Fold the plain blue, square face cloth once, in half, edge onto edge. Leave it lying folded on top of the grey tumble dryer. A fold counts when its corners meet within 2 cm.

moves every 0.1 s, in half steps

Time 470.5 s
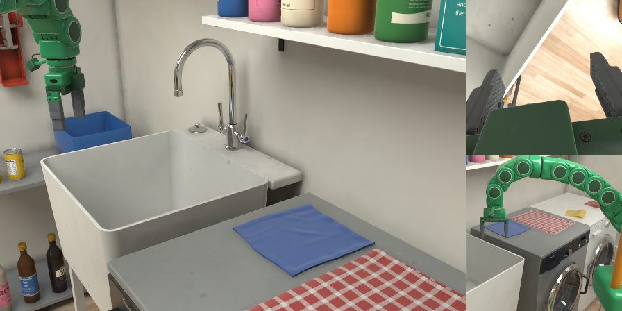C521 R397591550500600501481501402094e380510485

hold
R512502493500498500500
R533504480500494500500
R558506467500488500500
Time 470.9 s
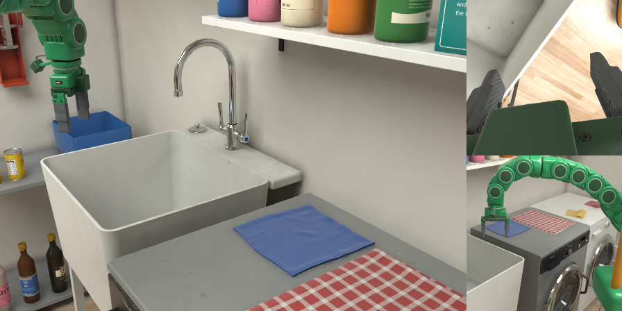C521 R402592547500600501484501401094e382510484

R577506454500484500500
R586506450500484500500
R590506451500484500500
R588508450499484498500
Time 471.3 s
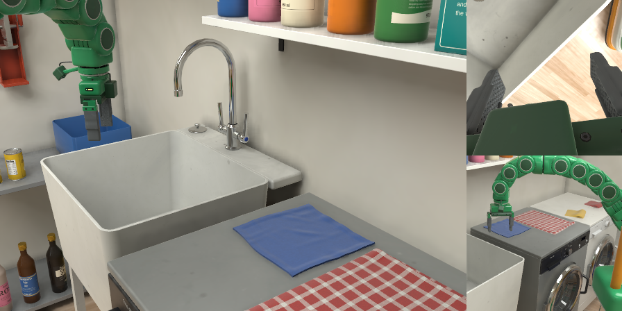C521 R419593537500600501495501400094e394508476

R587510448499484498500
R590510449498482501500
R588510450498482501500
R588510450499484498500
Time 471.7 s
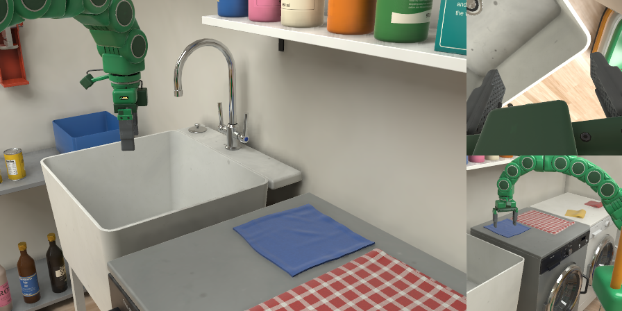C521 R441596525499600501510501401094e407508469

R590510449499484498500
R590508449500484500500
R590508449500482500500
R586510450499482498500
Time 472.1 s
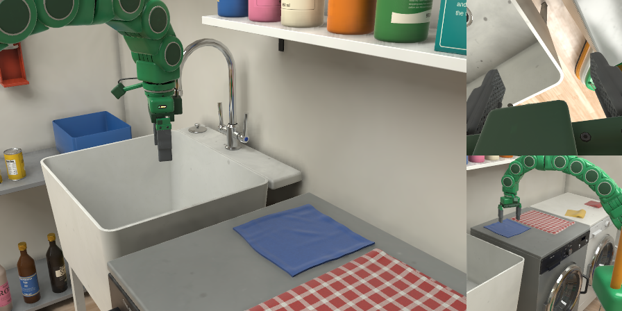C521 R458597515499600501522501402094e420510463

R586510450499484498500
R588508450500484500500
R591508450502484499500
R588508453500484497500
